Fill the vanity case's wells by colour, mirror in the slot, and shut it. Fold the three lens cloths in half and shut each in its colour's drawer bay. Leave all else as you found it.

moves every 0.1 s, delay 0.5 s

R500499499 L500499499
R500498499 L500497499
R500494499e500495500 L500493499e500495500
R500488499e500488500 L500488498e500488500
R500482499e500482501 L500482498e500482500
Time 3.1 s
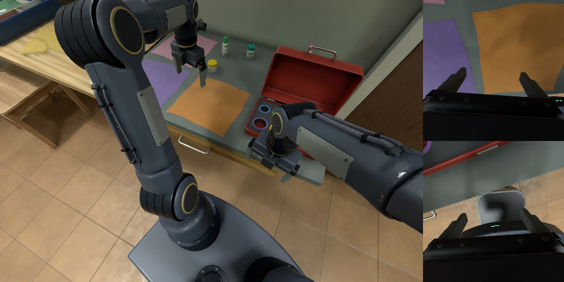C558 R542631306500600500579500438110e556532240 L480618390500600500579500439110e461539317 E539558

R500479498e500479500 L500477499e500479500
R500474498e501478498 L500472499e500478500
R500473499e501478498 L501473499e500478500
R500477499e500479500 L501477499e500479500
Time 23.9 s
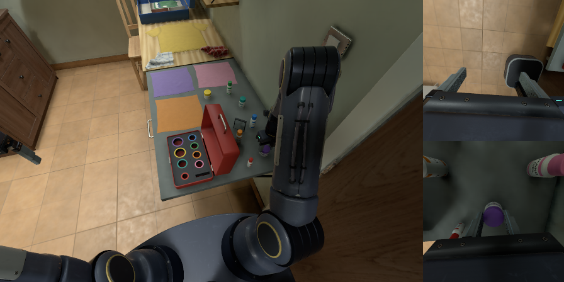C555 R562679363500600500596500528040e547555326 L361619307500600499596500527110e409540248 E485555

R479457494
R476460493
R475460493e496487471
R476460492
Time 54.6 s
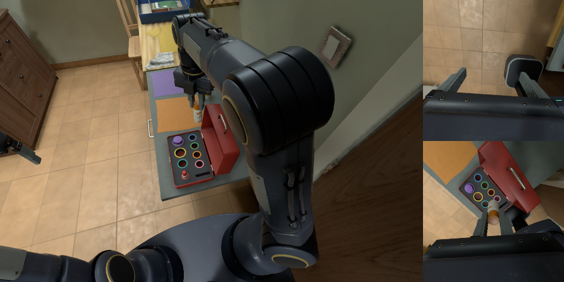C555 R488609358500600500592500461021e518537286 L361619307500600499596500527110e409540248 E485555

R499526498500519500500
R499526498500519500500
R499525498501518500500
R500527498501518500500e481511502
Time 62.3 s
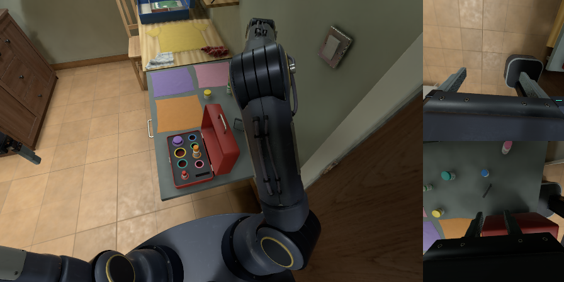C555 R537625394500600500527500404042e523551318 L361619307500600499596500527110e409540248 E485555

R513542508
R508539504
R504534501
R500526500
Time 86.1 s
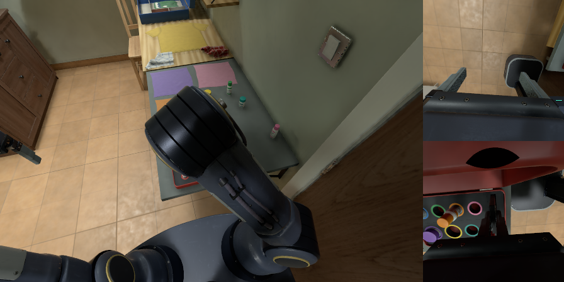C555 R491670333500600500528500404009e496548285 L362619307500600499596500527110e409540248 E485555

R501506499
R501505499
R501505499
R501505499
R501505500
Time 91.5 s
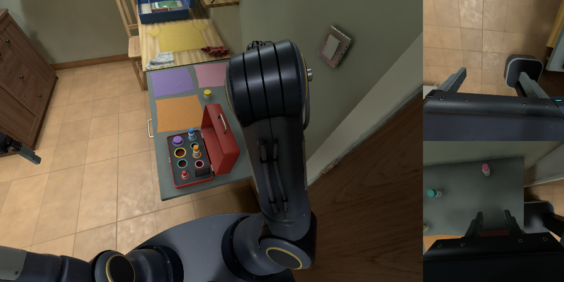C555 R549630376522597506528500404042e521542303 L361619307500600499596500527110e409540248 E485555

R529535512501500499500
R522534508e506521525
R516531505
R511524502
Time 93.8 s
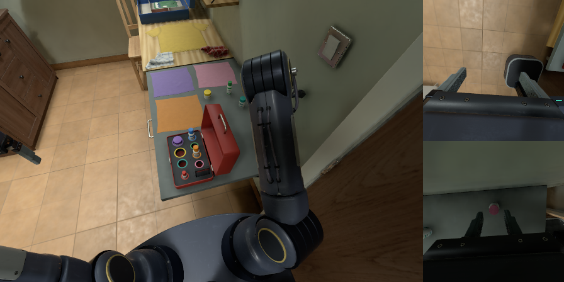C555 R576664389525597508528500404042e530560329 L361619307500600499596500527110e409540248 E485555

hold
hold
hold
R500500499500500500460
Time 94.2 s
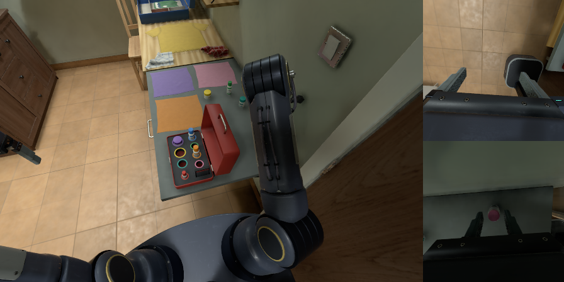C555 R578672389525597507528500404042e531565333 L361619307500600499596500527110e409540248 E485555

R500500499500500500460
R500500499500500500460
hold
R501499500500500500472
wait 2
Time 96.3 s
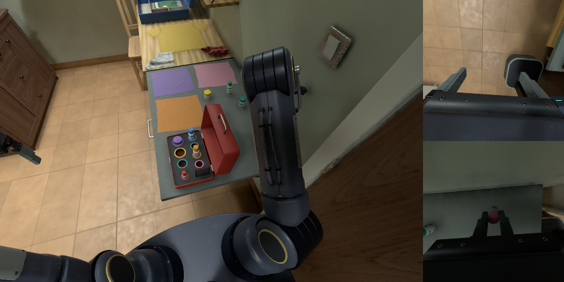C555 R574657387525597508528500404021e529556325 L361619307500600499596500527110e409540248 E485555

R477465486e489488472
R476464485
R475464484
R475464483
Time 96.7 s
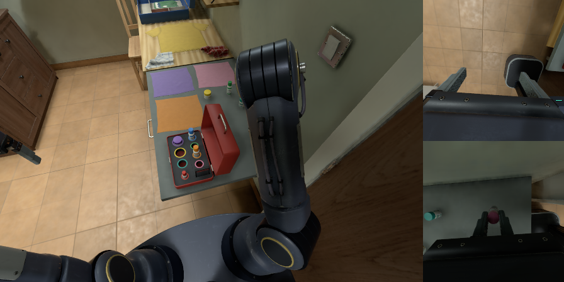C555 R564640382525597508528501404021e524547312 L361619307500600499596500527110e409540248 E485555

R476467484
R473471484
R470478483
R465485481
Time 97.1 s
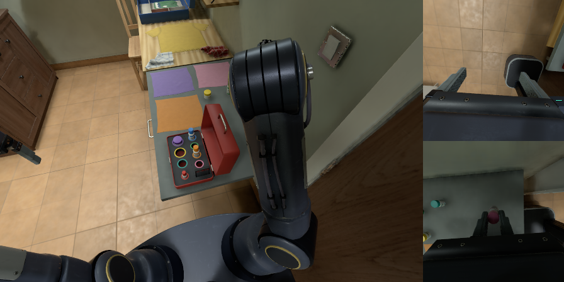C555 R553624375525597508528501404021e520539297 L361619307500600499596500527110e409540248 E485555

R461492480
R459496480
R460498481500500500500
R459499481
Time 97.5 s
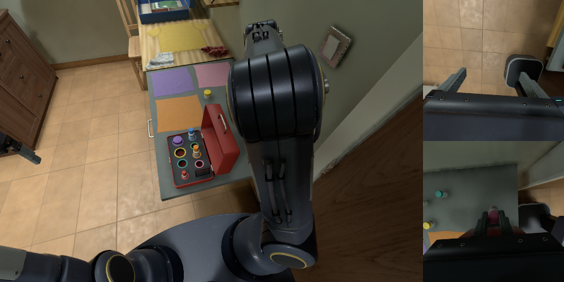C555 R543612369525597508528501404021e519537289 L361619307500600499596500527110e409540248 E485555

R459500481
R458500480e481507484
R458500480
R460502482
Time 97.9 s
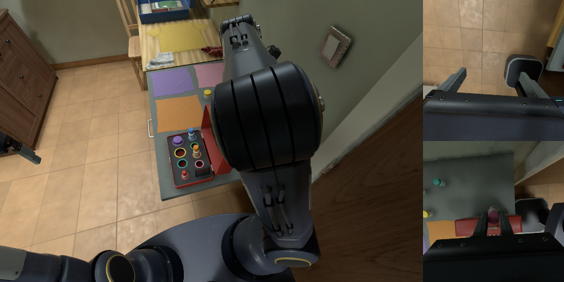C555 R525608360525597508528500404021e513537277 L361619307500600499596500527110e409540248 E485555

R463507485
R469514487
R476521489
R483530492
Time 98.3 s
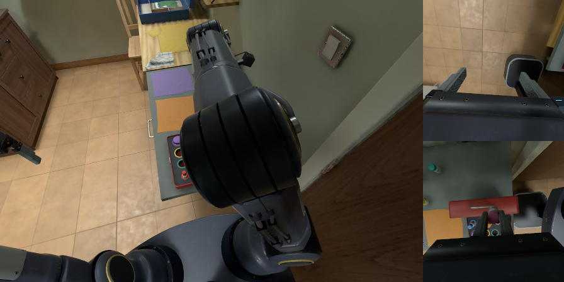C555 R510608353525596508528500404021e507539272 L361619307500600499596500527110e409540248 E485555

R489537495
R494542496
R496545497
R497546498
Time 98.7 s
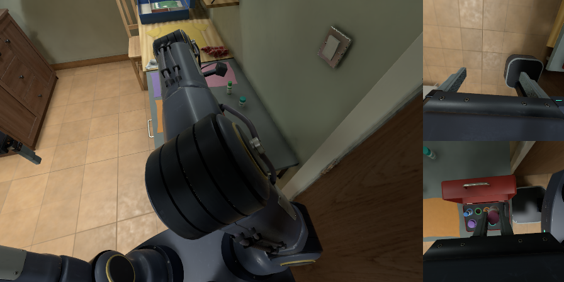C555 R493612346525596508528500404021e499543267 L362619307500600499596500527110e409540248 E485555

R498546498e481517508
R500546499
R501545499
R501540500
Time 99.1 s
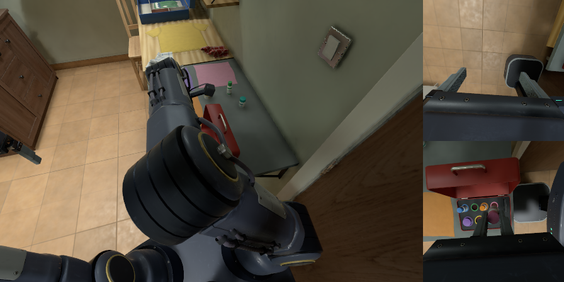C555 R488626344525596507528500404021e495546267 L362619307500600499596500527110e409540248 E485555

R501535500
R501527500
R501518499
R500508499
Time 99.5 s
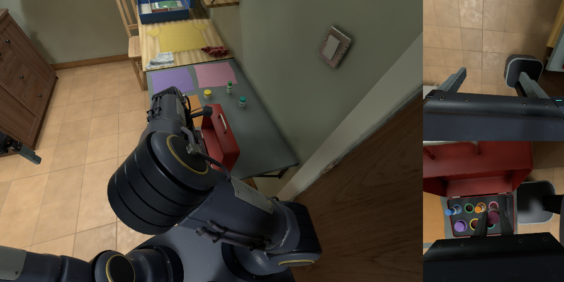C555 R487647344525596507528500404021e486554272 L362619307500600499596500527110e409540248 E485555

R500502499
hold
hold
R501500500
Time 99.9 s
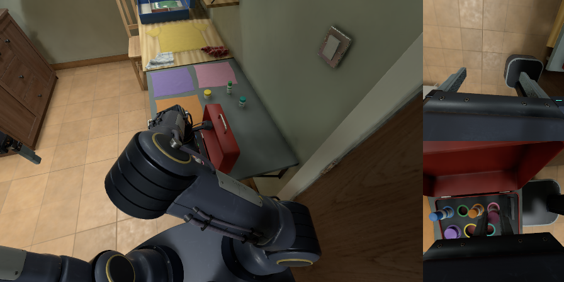C555 R487661344525596508528500404021e482559276 L362619307500600499596500527110e409540248 E485555

R502502501
R502504501
R502505501
R501505500
R501505500
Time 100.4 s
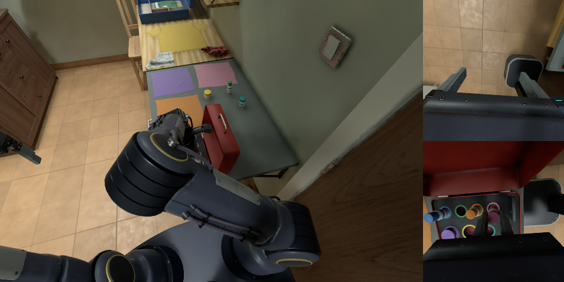C555 R487663344525597508528500404021e481559276 L362619307500600499596500527110e409540248 E485555

R501505500
R501505500
R501505500
R501505499
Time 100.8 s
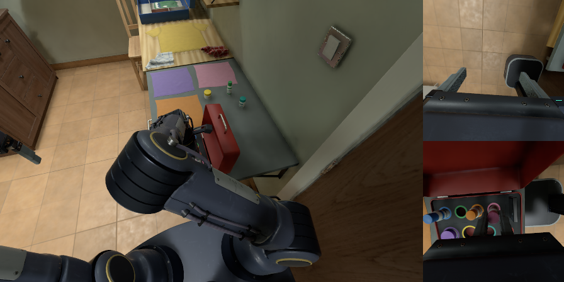C555 R487664345525597508528500404021e481560277 L362619307500600499596500527110e409540248 E485555

R501506499
R502506499
R502505499
R501505499
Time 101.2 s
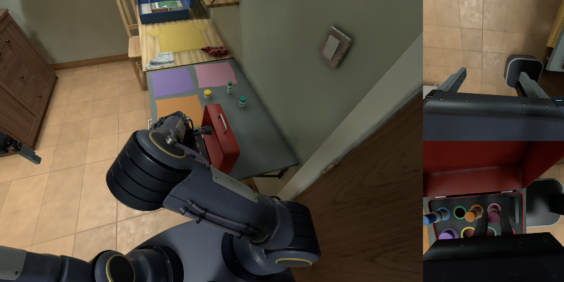C555 R487667345525596508528500404021e480562279 L362619307500600499596500527110e409540248 E485555

R501505500
R501505500
R501504500
R501499499
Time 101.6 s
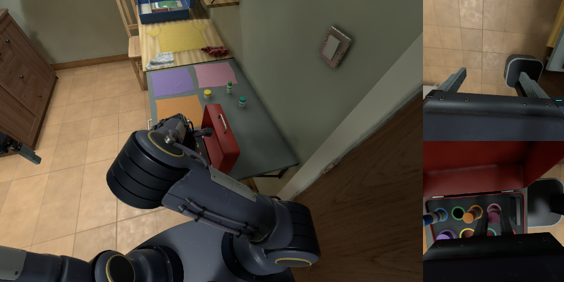C555 R487669345525596508528500404021e479563279 L362619307500600499596500527110e409540248 E485555

hold
hold
hold
hold
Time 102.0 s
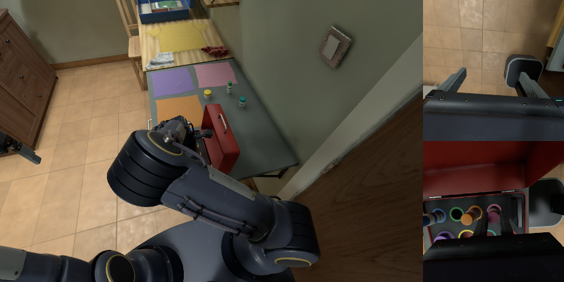C555 R487671345525596508528500404021e479564280 L362619307500600499596500527110e409540248 E485555

hold
R501500500500500500514
R501500500500500500511
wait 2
R501499499
hold
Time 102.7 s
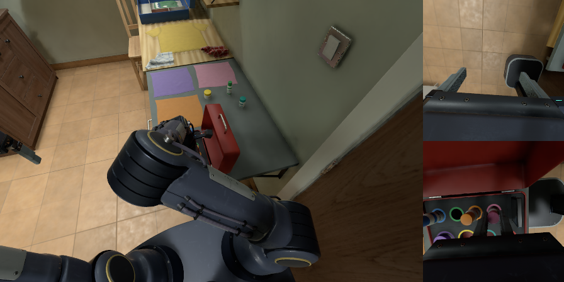C555 R487671345525597508528500404021e479564280 L362619307500600499596500527110e409540248 E485555

hold
hold
hold
hold
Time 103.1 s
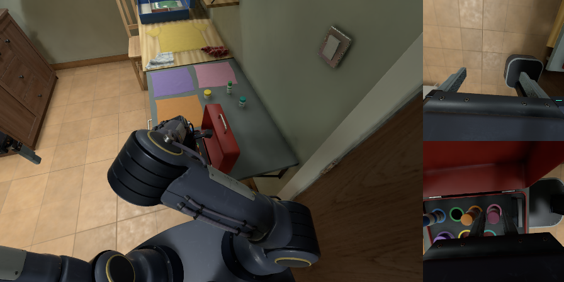C555 R487671345525596508528500404032e479564281 L362619307500600499596500527110e409540248 E485555

hold
hold
hold
R502500499
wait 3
R501490500
R500480501
R500470500
R500464500
R500462501500499500500
R500461503500497500500
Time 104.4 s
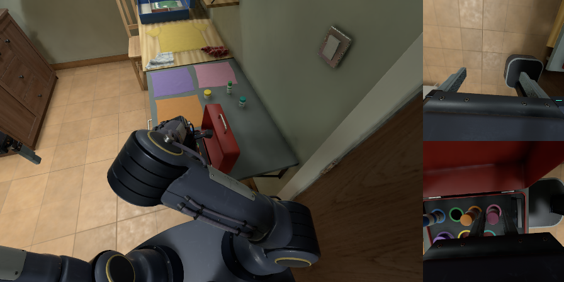C555 R488671345525596507528500404032e479563280 L362619307500600499596500527110e409540248 E485555

R500462505500494499500
R501462506501491498500
R502462506501490498500
R503462507501490498500
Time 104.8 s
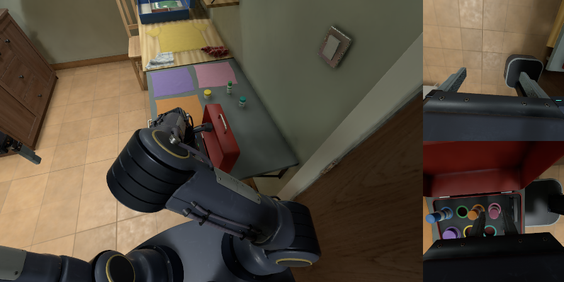C555 R487661345525597508528500404032e482558277 L362619307500600499596500527110e409540248 E485555

R503465507501490498500
R501471505501491498500
R501478503500494499500
R501483502500496499500e502498498
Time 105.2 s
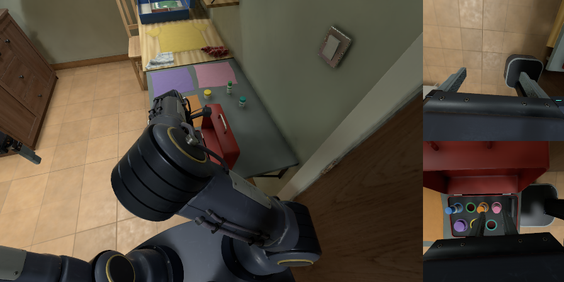C555 R487643347525596511537501407032e490550272 L362619307500600499596500527110e409540248 E485555

R501491501
hold
hold
R502500500
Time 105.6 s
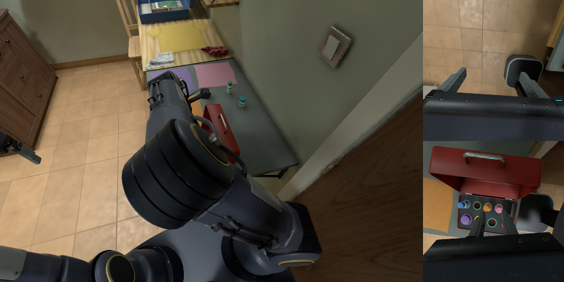C555 R487631350526595515548501412032e494547271 L362619307500600499596500527110e409540248 E485555

hold
hold
R501499499 B504500500
B517500500
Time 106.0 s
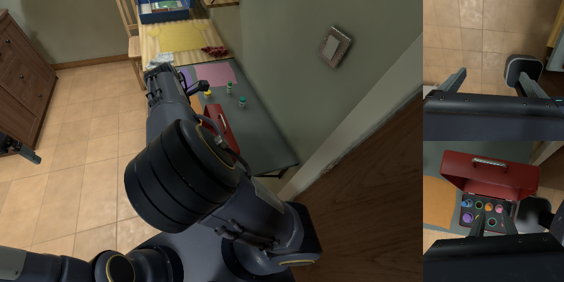C555 R487626350526595516551500414032e495546270 L362619307500600499596500527110e409540248 E485555

B533500500
B544500500
B548500500
B541500500
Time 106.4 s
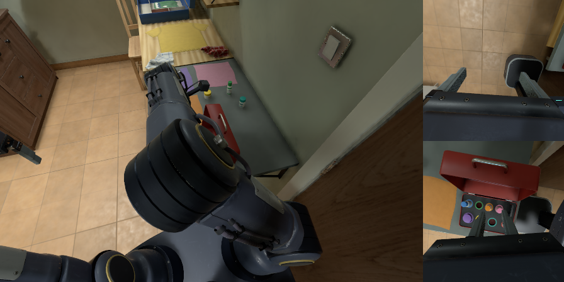C555 R487626351526595516551500414032e495546270 L362619307500600500596500527110e409540249 E485555

B526500500
hold
hold
hold
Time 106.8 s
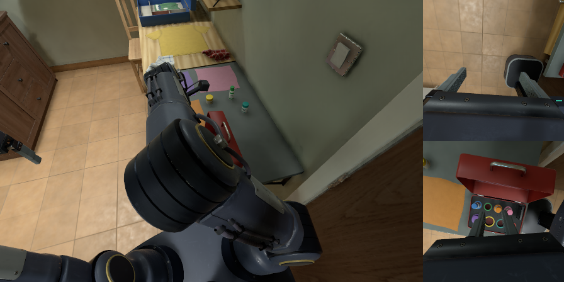C555 R487626351526595516551500414032e496546268 L362619307500600500596500527110e410540246 E485555

hold
hold
hold
hold
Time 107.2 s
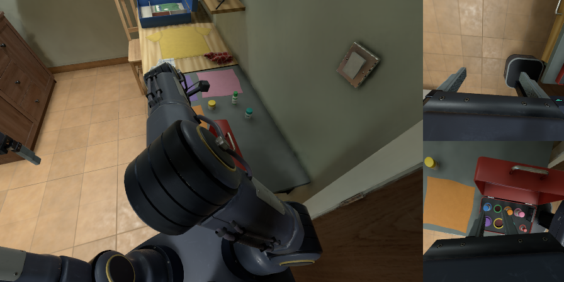C555 R487626350526595516551500414032e495546269 L362619306500600499596500527110e410540247 E485555

R509500507500497500520
R518501516500493500500
R527501524500490501500
R531501528500487501500
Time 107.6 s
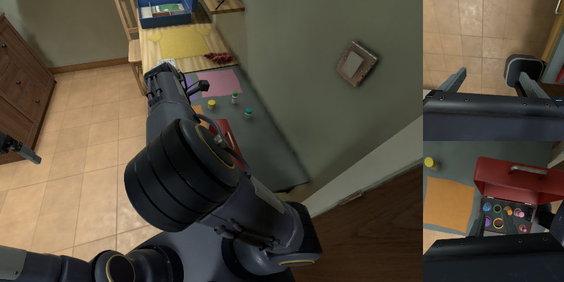C555 R487627351526595516551500414032e495546270 L362619307500600499596500527110e409540248 E485555

R532500532500485500500
R532500533499485500500
R532499533500486501500
R533499534500485501500
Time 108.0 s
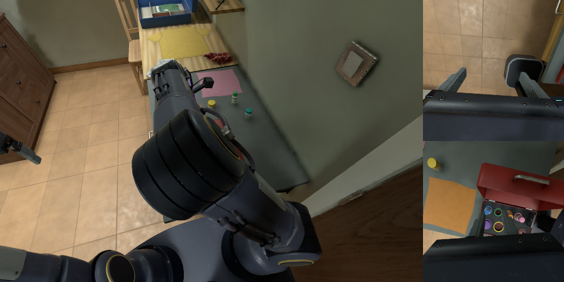C555 R493627356525595518558500419039e498544274 L362619307500600499596500527110e409540248 E485555

R533499533500485500500
R533499533500485500500
R533500532500486501500
R534501532500486501500
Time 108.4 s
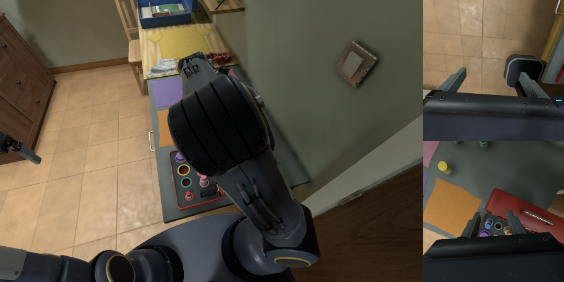C555 R504627368521596521572499431052e504542283 L362619307500600499596500527110e409540248 E485555

R533502533500485500500
R532502533500485500500
R531504532500485501500
R530506529500486501500
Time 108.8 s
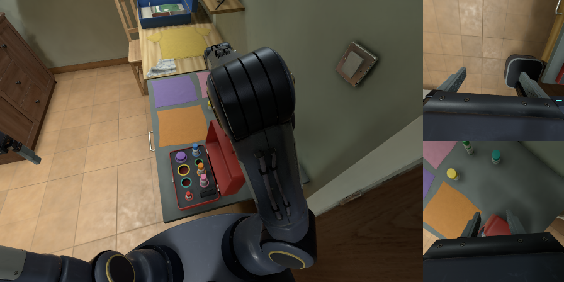C555 R518627384515596524586500450052e517541297 L361619307500600499596500527110e409540248 E485555

R527512527500488500500
R525519525500490500500e512518528
R522528525500491500500
R518532524500492501500
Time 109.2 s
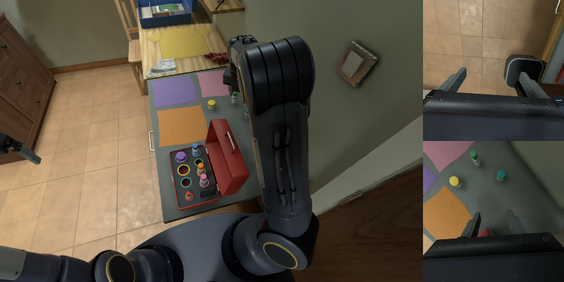C555 R529628396510596526594500466052e524543306 L361619307500600499596500527110e409540248 E485555

R516535523500493501500
R515535522500493500500
R514538519500494500500
R512539516500495500500
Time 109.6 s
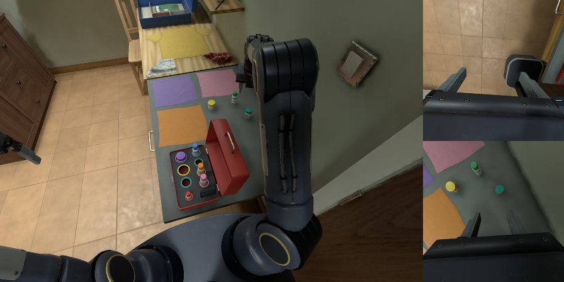C555 R541636409504596526599500484052e533551320 L361619307500600499596500527110e409540248 E485555

R507537510500497500500
R502532504
R500525501
R501518500
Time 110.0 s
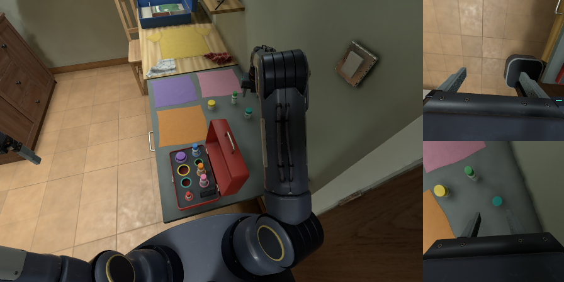C555 R546649417502597526600500493052e536559330 L361619307500600499596500527110e409540248 E485555

R501510500
hold
hold
hold
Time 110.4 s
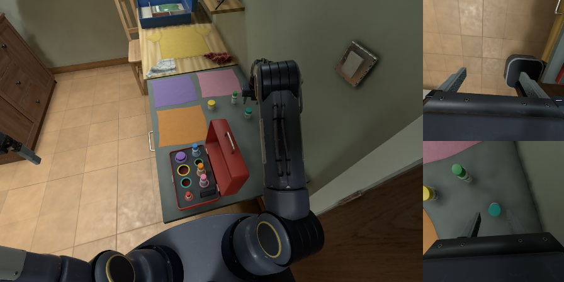C555 R548664421501597525600500497052e539569337 L361619307500600499596500527110e409540248 E485555

hold
R501503499
R501507499
R501512499
R501515499
R501516500
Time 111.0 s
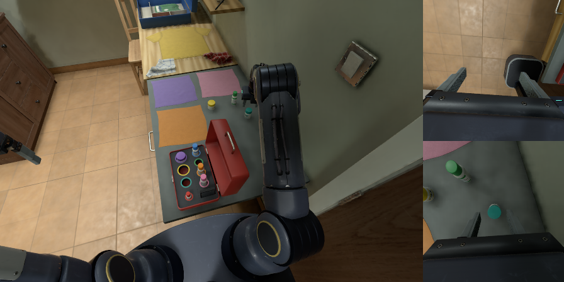C555 R548668421501597526600500497052e539572339 L361619307500600499596500527110e409540248 E485555

R501516500
R501515500
R501513499
R501509499
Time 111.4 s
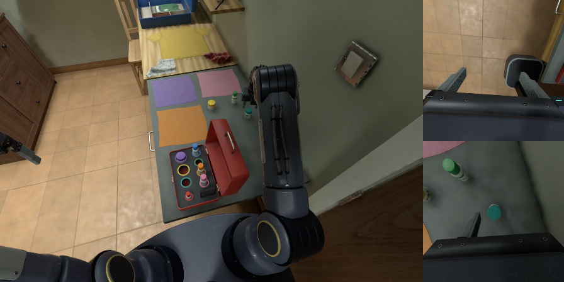C555 R549672421501597526600500497052e539574340 L361619307500600499596500527110e409540248 E485555

R500507499
hold
hold
R501499499
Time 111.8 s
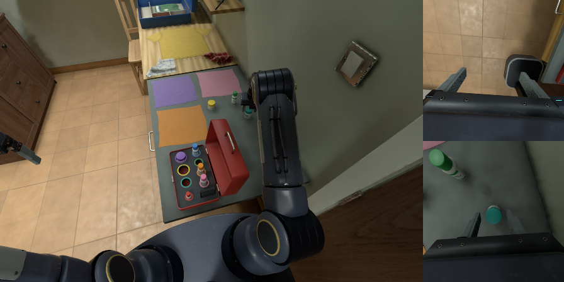C555 R549678422501597526600500497052e540578342 L361619307500600499596500527110e409540248 E485555

R501499499500500500460
R501499499500500500460
R500499499500500500460
R500499499501500500460
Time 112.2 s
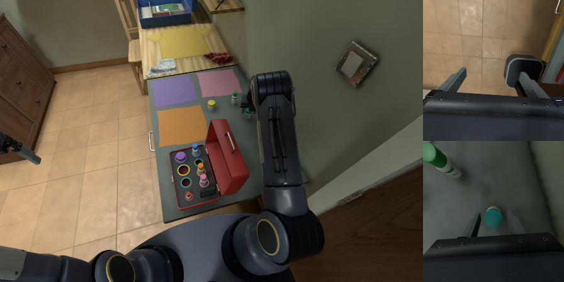C555 R549681422501597526600500497052e540579343 L361619307500600499596500527110e409540248 E485555

R501499499501500500490
R501499499500500500490
R500499499500500500490
hold
hold
